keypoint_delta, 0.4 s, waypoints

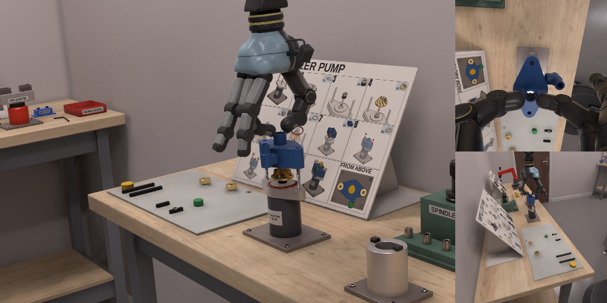R 65 292 1282, 4 100 -3, -83 2 -56, 15, tips 0 -21 158, 30 94 176, 0 17 160, -30 103 173. Base. Camera 1334, -2 24 97, 100 8 0

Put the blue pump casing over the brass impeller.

R500502500488501491512501507t500509496i500500500m500486492r500506496 B500500500
